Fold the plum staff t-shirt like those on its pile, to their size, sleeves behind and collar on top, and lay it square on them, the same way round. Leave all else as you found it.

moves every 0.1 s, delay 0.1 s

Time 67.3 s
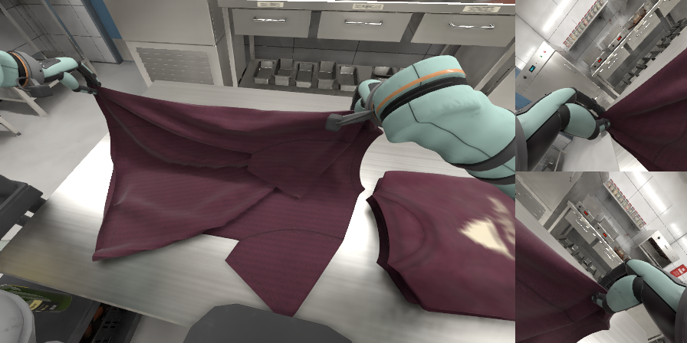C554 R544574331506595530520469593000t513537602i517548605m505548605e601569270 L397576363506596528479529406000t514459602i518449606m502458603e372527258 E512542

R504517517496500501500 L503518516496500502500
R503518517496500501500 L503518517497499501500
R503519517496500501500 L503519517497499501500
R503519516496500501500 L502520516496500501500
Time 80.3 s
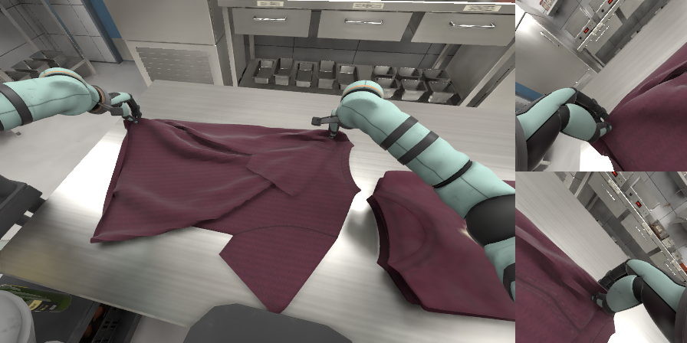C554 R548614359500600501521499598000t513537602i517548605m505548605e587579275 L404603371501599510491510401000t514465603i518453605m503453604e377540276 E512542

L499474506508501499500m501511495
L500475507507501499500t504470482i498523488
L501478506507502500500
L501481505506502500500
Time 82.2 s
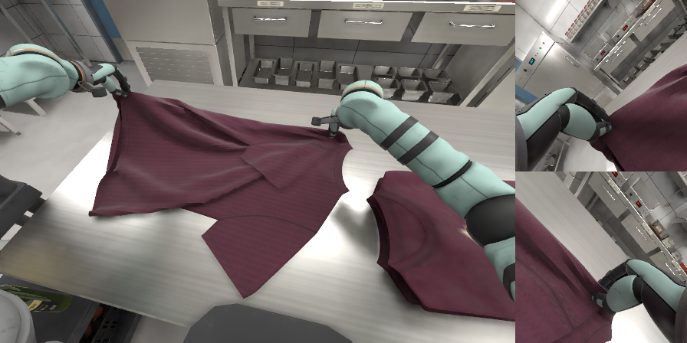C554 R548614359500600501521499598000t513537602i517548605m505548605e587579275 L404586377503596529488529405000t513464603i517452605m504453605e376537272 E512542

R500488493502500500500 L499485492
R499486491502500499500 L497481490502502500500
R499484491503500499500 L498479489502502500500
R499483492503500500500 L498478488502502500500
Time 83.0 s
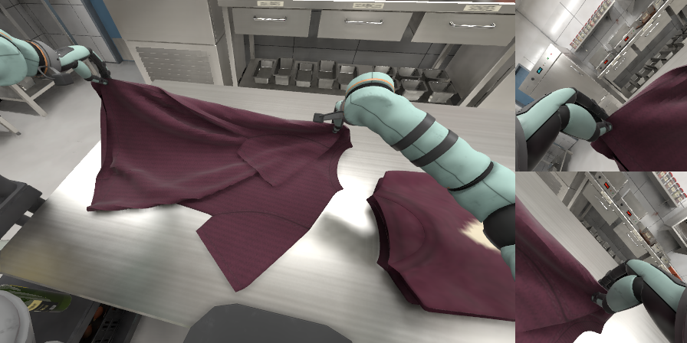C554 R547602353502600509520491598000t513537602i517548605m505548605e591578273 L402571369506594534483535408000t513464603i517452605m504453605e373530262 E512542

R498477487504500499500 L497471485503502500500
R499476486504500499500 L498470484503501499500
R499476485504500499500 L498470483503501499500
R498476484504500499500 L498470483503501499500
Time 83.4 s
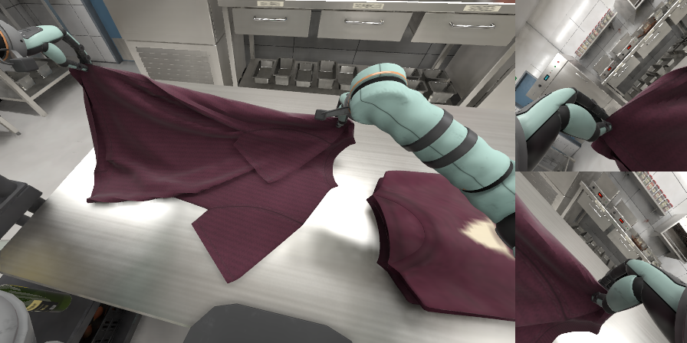C554 R546592348503599515520484597000t513537602i517548605m505548605e594576272 L400558363507592539481539410000t514464603i517452605m504453605e372525254 E512542

R497474484505500499500 L498469483503501499500i499524488
R496473483505500499500 L497470482503500499500
R496473483504500499500 L496470482503500500500e499498484
R496473484504500499500 L496469483503500500500m500512494
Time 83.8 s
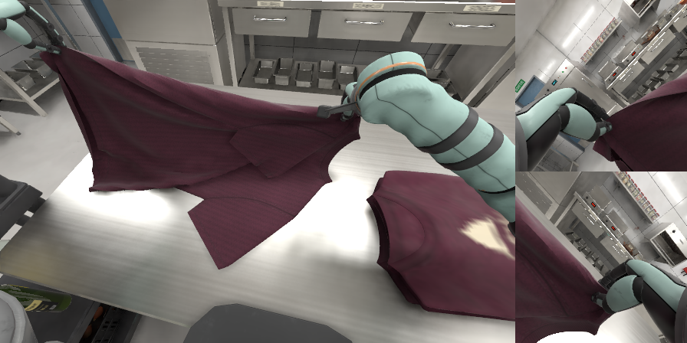C554 R544581341504597523520477595000t513537602i517548605m505548605e596573272 L399546356508590543481544412000t514464603i518452606m504453605e372520246 E512542

R496473485505500499500 L497470484503500499500
R497473484505500499500e502484503 L498471484504500499500
R497473483504501499500e502483503 L499472484504500499500
R497474482504501499500 L498473483503500499500t504469482
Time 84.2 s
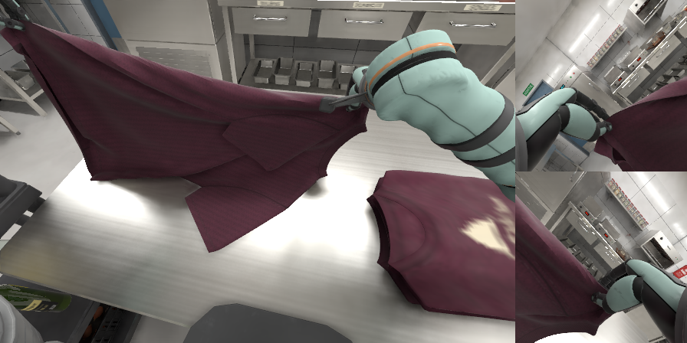C554 R542570335506595530520469593000t513537602i517549605m505548605e597567273 L397533349509587548481549415000t514465603i518452606m501455604e372519238 E512542

R496476483504500499500 L497474484503500499500
R496477484504500499500 L498475486503501500500i498524487
R497478484504500499500 L499476488503501500500
R498480485504500499500 L498478488t504469481i498525487
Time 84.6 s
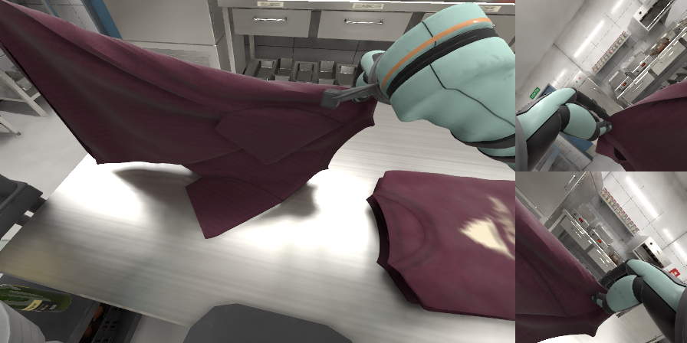C554 R540560328507593536519463591000t513537602i517549605m505548605e598560275 L396523343510585552481553417000t514464603i518452606m501455605e372519233 E512542

R498481486504500499500 L498480488502500499500
R498482488503500499500e503479500 L499482489503500499500
R498485490502500499500e504476498 L499485491
R500490494e503484498 L500490494
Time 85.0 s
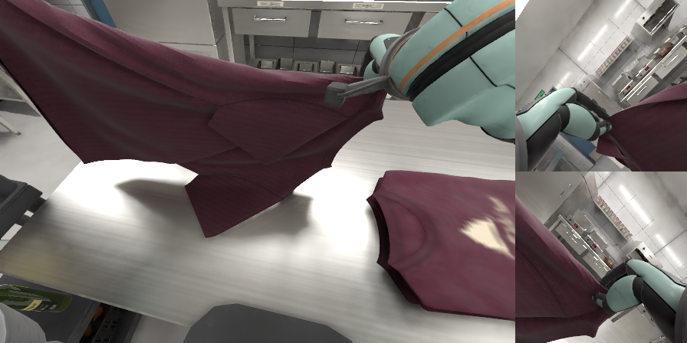C554 R539552323509591542519458589000t513537602i517549605m505548605e599551275 L395515339511583554481556419000t514464603i518452606m501455605e372519230 E512542

hold
R501499498
L501498499501500500500
hold
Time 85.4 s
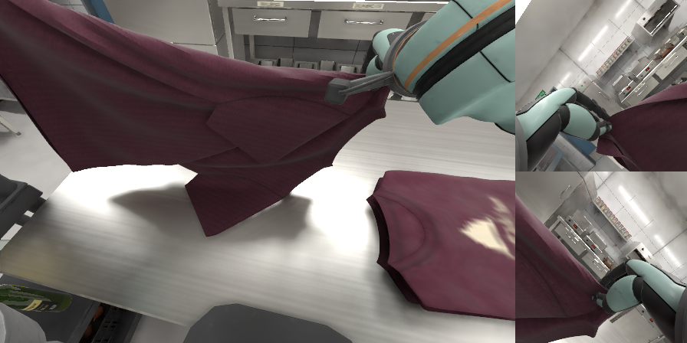C554 R539551322509590542519457588000t513537602i517549605m505548605e600547274 L395514339511583555482556419000t514464603i518452606m501455605e372519229 E512542

hold
hold
hold
R501498499
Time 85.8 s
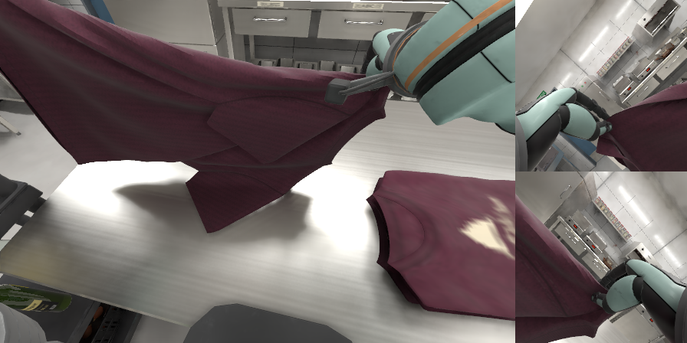C554 R539551322509590542519457588000t513537602i517549605m505548605e600547274 L395513339511583555482556419000t514464603i518452606m501455605e372519229 E512542

hold
R501498498
hold
hold
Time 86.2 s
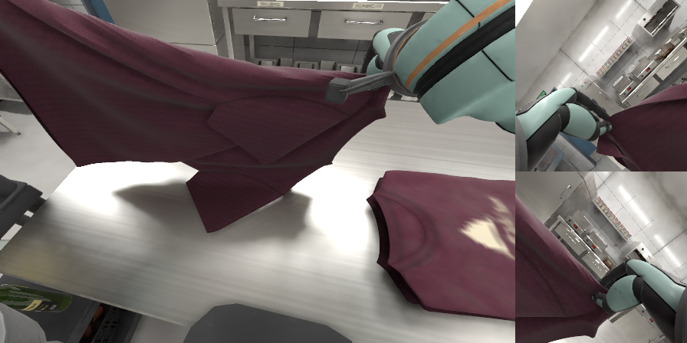C554 R539550322509590542519457589000t513537602i517549605m505548605e600546274 L395514339511583555482556419000t514464603i518452606m501455605e372519229 E512542

hold
hold
hold
B497500500
B490500500
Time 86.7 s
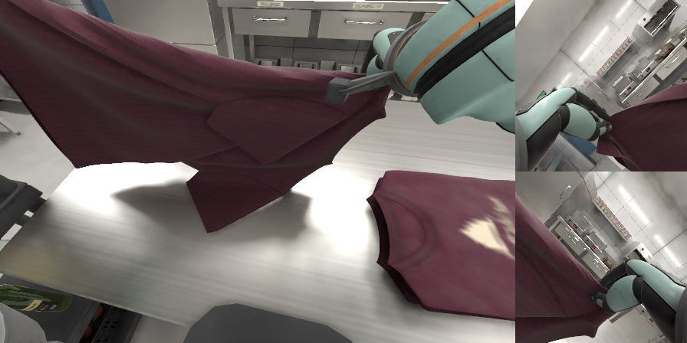C554 R539550322509590542519457588000t513537602i517549605m505548605e600546274 L395514339511583555482556419000t514464603i518452606m501455605e372519229 E512542

R501497497501500500500 B481500500
B473500500
R500496493 B465500500
B457500500
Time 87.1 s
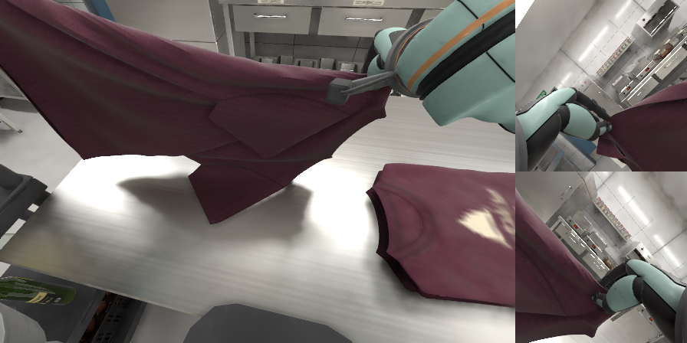C554 R539550322509590542519457588000t513537602i517549605m505548605e600546272 L395513338511583555482556419000t514464603i518452606m501455605e372519227 E512542

B450500500
B444500499
B440501499
B436501500
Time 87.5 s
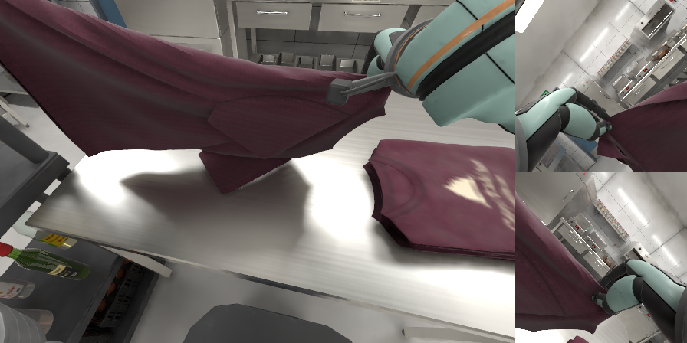C554 R539550322509590542519457588000t513537602i517549605m505548605e600546273 L395513338511583555482556419000t514464603i518452606m501455605e372519228 E512542

B433500500
B432500500
B433500500
B433500499
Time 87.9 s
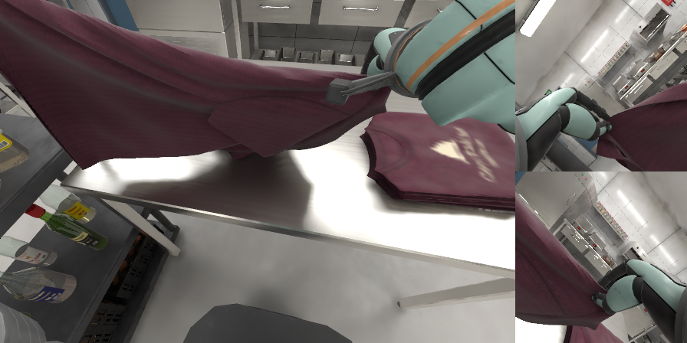C554 R539550322509590542519457588000t513537602i517549605m505548605e600546274 L395513338511583555482556419000t514464603i518452606m501455605e372519229 E512542

B435500499
B439500500
B444500500
B449501500
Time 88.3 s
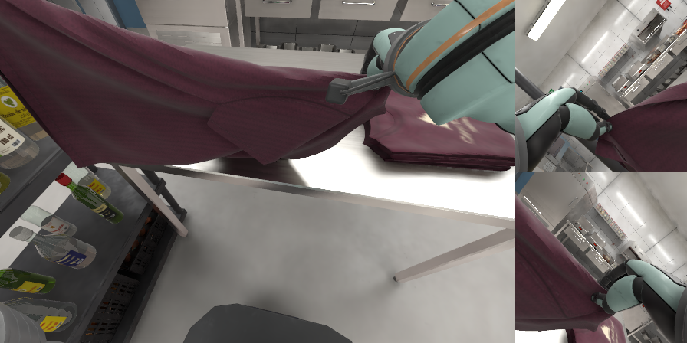C554 R539550322509590542519457588000t513537602i517549605m505548605e600547275 L395513339511583555482556419000t514464603i518452606m501455605e372519230 E512542

B456501500
B463500500
B471500500
B480500500
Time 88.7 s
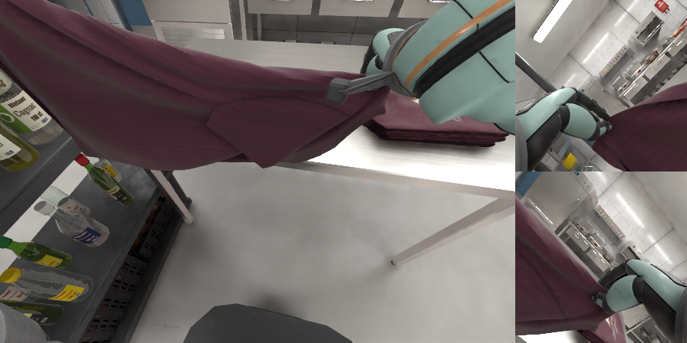C554 R539550323509590542519457588000t513537602i517548605m505548605e601547275 L395514339511583555482556419000t514464603i518452606m501455605e373519231 E512542

B489500500
hold
hold
hold
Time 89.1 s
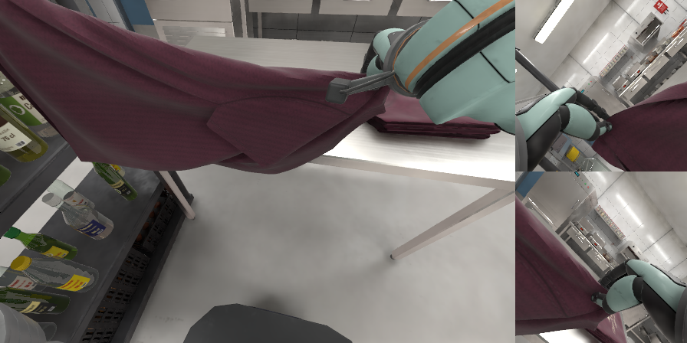C554 R539550323509590542519457588000t513537602i517548605m505548605e600547275 L395514339511583555482556419000t514464603i518452606m501455605e372519231 E512542

hold
hold
hold
hold
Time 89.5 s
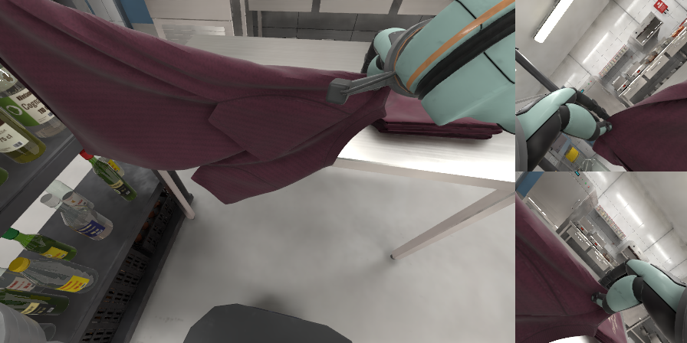C554 R539550322509590542519457588000t513537602i517549605m505548605e600547274 L395513338511583555482556419000t514464603i518452606m501455605e372519229 E512542

hold
hold
hold
hold
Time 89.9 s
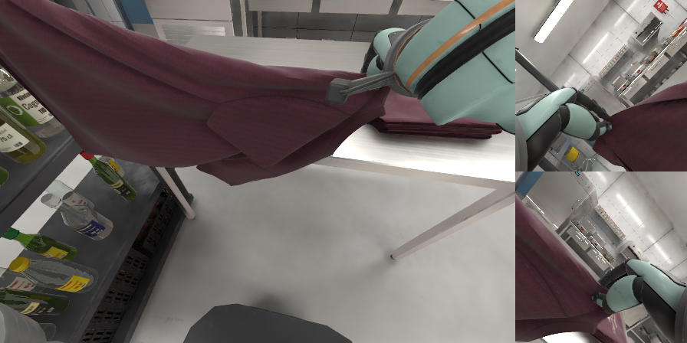C554 R539550322509590542519457588000t513537602i517549605m505548605e600547274 L395514339511583555482556419000t514464603i518452606m501455605e372519229 E512542

hold
hold
hold
hold
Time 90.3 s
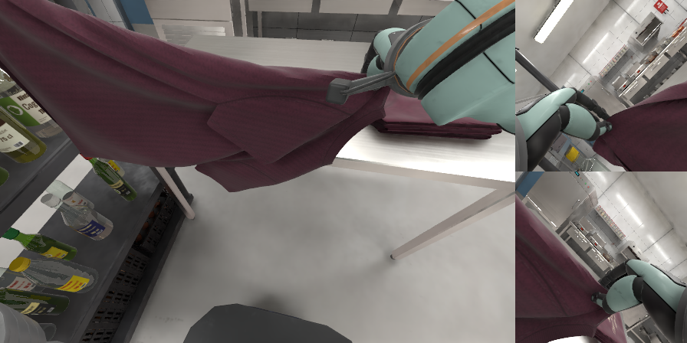C554 R539550322509590542519457588000t513537602i517549605m505548605e600547274 L395513339511583555482556419000t514464603i518452606m501455605e372519229 E512542

hold
hold
hold
hold
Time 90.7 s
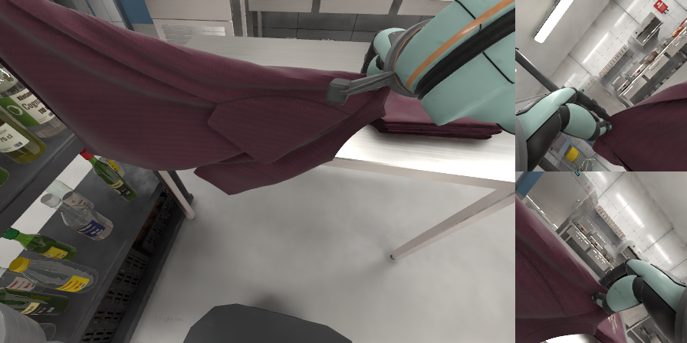C554 R539550322509590542519457588000t513537602i517549605m505548605e600547274 L395514339511583555482556419000t514464603i518452606m501455605e372519229 E512542

hold
hold
hold
hold
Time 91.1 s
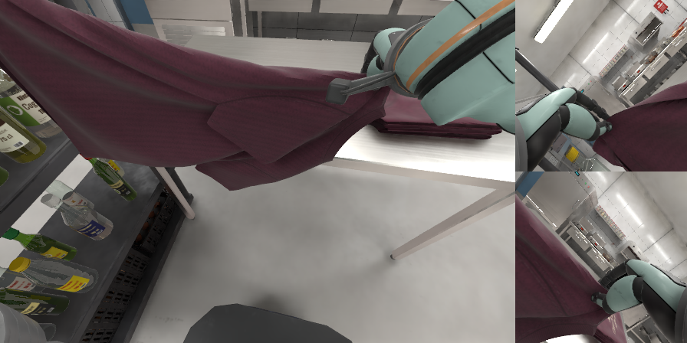C554 R539550322509590542519457588000t513537602i517549605m505548605e600547274 L395514339511583555482556419000t514464603i518452606m501455605e372519229 E512542

hold
hold
hold
hold
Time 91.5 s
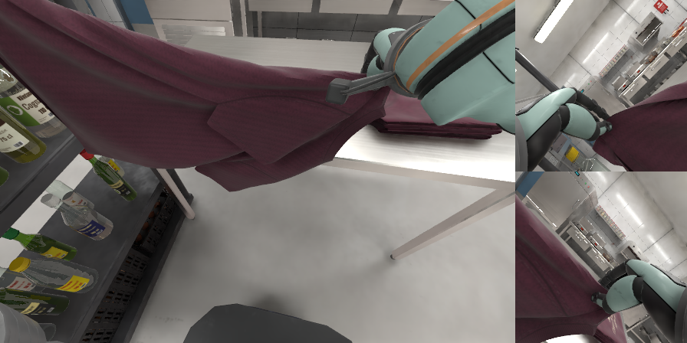C554 R539550322509590542519457588000t513537602i517549605m505548605e600547274 L395514339511583555482556419000t514464603i518452606m501455605e372519229 E512542

hold
hold
hold
hold
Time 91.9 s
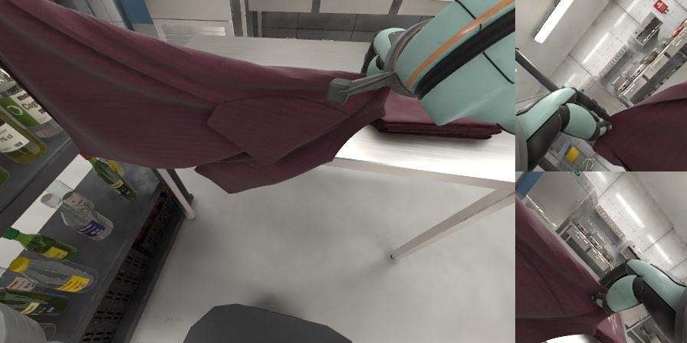C554 R539550322509590542519457588000t513537602i517549605m505548605e600547274 L395514339511583555482556419000t514464603i518452606m501455605e372519229 E512542

hold
hold
hold
hold
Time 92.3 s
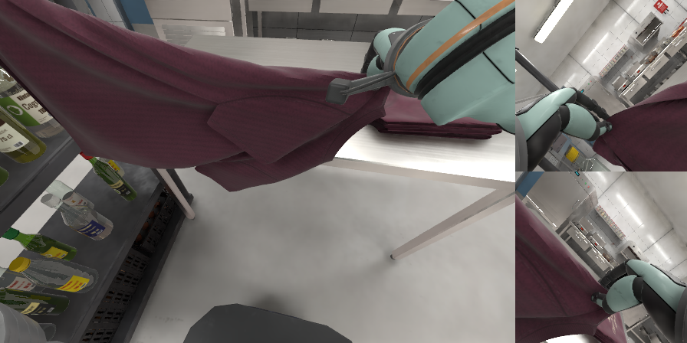C554 R539550322509590542519457588000t513537602i517549605m505548605e600547274 L395514339511583555482556419000t514464603i518452606m501455605e372519229 E512542

hold
hold
R501501498 L500506499499500500500
R502503498 L500515500498500500500
R502504498499500500500 L499520500497500501500
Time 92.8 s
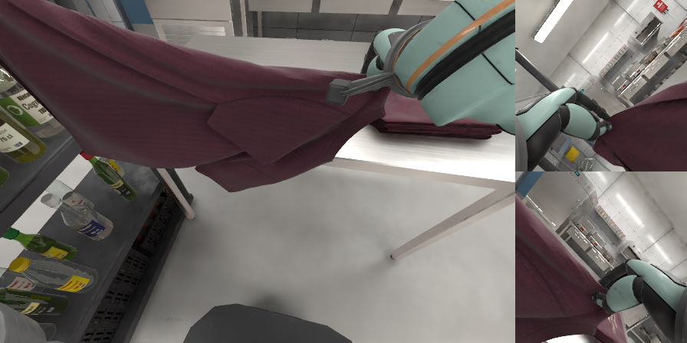C554 R539551322509590542519457588000t513537602i517549605m505548605e600547274 L395515339511583554482556419000t514464603i518452606m501455605e372519229 E512542

R501504498 L498522500497500501500
R501505497 L498524501497500501500
R502506497499500500500 L499527501496500501500
R502506498 L499528501495500501500
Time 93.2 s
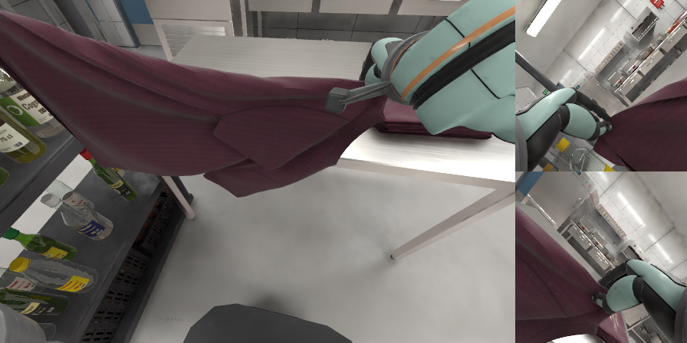C554 R539553322509591541519458589000t513537602i517549605m505548605e601548273 L394526339510586551481552417000t514464603i518452606m501455605e372519228 E512542

R502506498499500501500 L499529501496500501500
R502506497 L499530501496500501500
R501506497499500500500 L499529501495500501500
R501506498499500500500 L500527501495500501500
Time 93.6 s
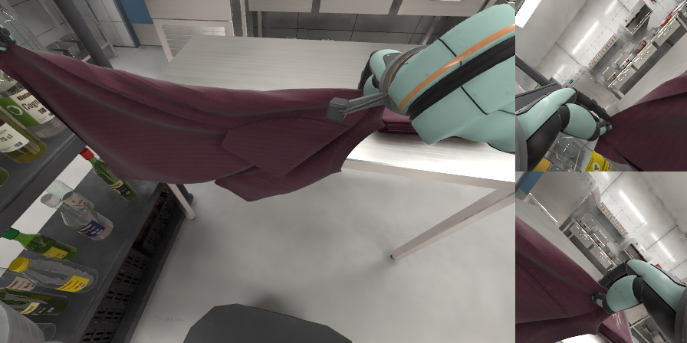C554 R540557321508591540519459589000t513537602i517549605m505548605e602551273 L393540340509589545481546413000t514464603i518452606m501455605e372519228 E512542

R502505498499500500500 L499526501496499501500
R502504498 L499525501497499501500
R502504498499500501500 L500524501497500501500
R501504498 L500521501497500501500
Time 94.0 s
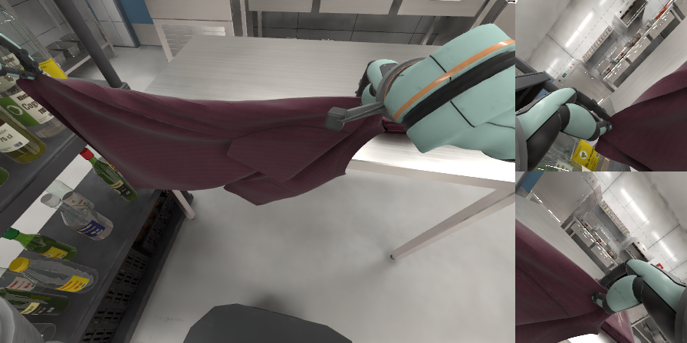C554 R540560321508592538519461590000t513537602i517549605m505548605e602553272 L392553341508592539481540410000t514464603i518452606m501455605e372519230 E512542

R501502498 L499516500497500501500
R501500498 L499508499
R501499498
hold
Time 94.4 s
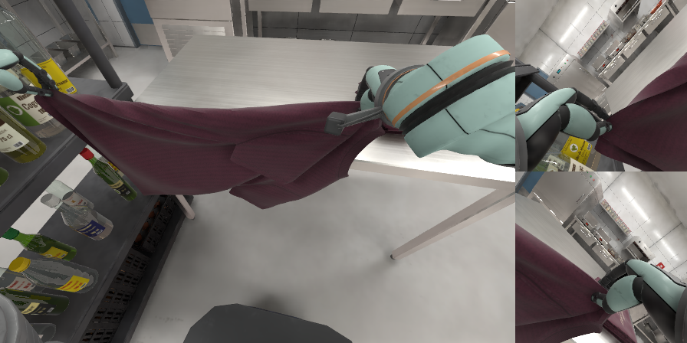C554 R540562321508592538519462590000t513537602i517549605m505548605e603554272 L392561342507593535480536409000t514464603i518452606m501455605e372519233 E512542

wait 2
L501498499
hold
B504500500
B511500500
B518500500
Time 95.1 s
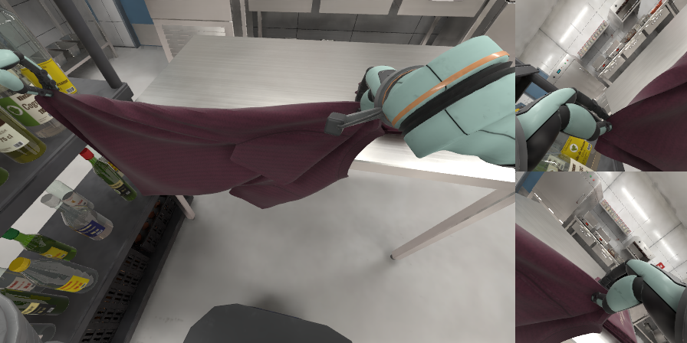C554 R540562321508592538519461590000t513537602i517549605m505548605e603554273 L392561342507593536480536409000t514464603i518452606m501455605e372519234 E512542

B526500501
B535500501
B542500501
B547500501
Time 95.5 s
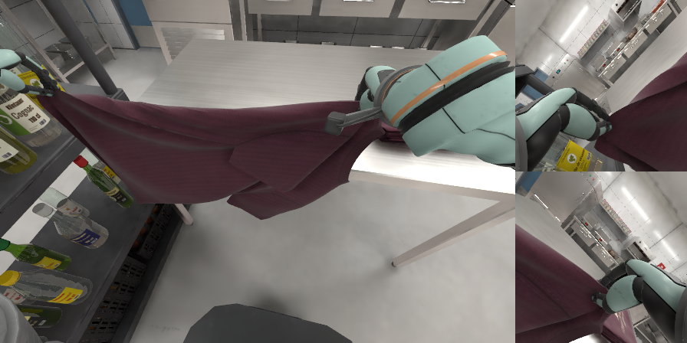C554 R540562322508592538519461590000t513537602i517549605m505548605e603554273 L392561343507593536480536409000t514464603i518452606m501455605e372519235 E512542

B552500501
B557500501
B561500501
B564500501
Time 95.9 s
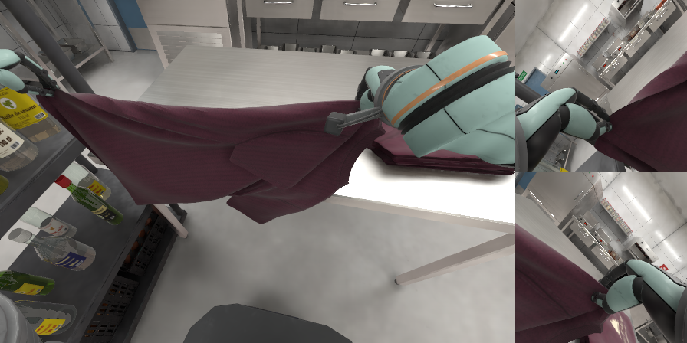C554 R540562321508592538519462590000t513537602i517549605m505548605e603554272 L392561342507593536480536409000t514464603i518452606m501455605e372519234 E512542

B565500501
B566501501
B565501501
B564500501
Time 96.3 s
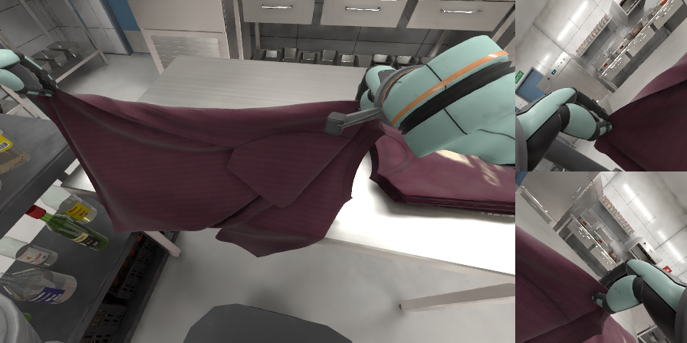C554 R540562321508592538519462590000t513537602i517549605m505548605e602554272 L392561342507593535480536409000t514464603i518452606m501455605e372519233 E512542

B561500501
R501498497500500500500 B558500501
B553500501
B548500501
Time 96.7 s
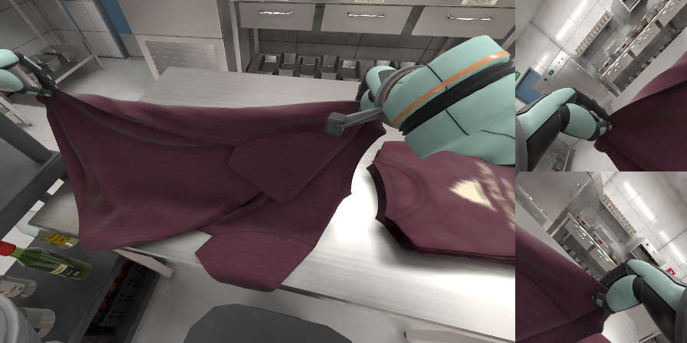C554 R540562321508592537519462590000t513537602i517549605m505548605e602553271 L392561342507593535480536409000t514464603i518452606m501455605e372519232 E512542

B541500501
B534500501
B528500501
B520500500
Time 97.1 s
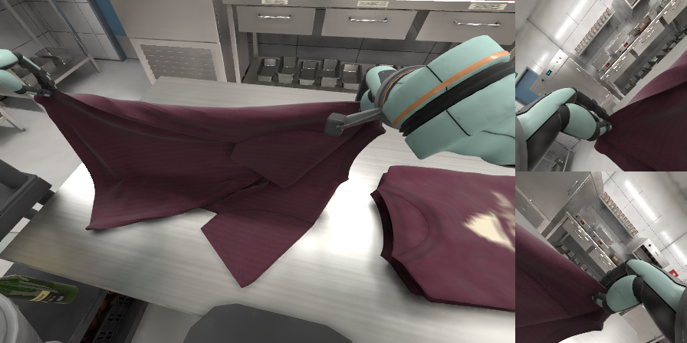C554 R540562320508592537519462591000t513537602i517549605m505548605e602553271 L392561341507593535480536409000t514464603i518452606m501455605e372519231 E512542

B511500500
hold
R500497496
hold
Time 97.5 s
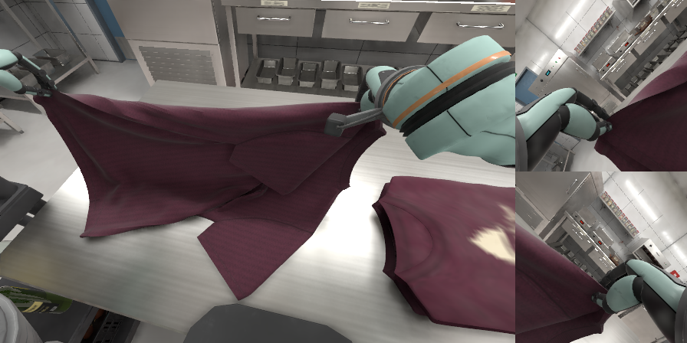C554 R540562320508592537519462591000t513537602i517549605m505548605e602553271 L392561341507593535480536409000t514464603i518452606m501455605e372519231 E512542

hold
hold
hold
hold
